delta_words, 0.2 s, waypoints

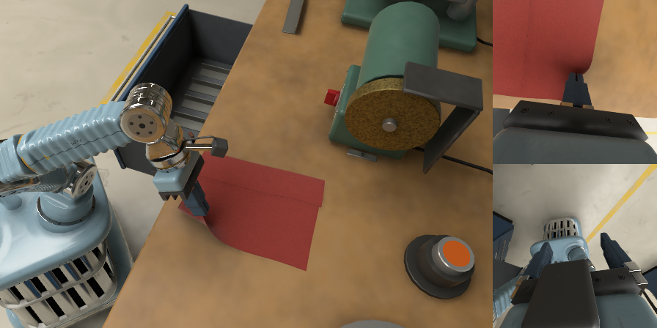R -649 633 16, 0 100 0, -89 0 -45, 94. L -60 647 310, 33 90 -28, -25 -21 -95, 2. Camera 1574, 4 84 54, 100 -4 0

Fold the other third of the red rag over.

R right 1 tipaway 0 L right 7 up 21 away 24 tipnear 22 tipleft 5 close 2
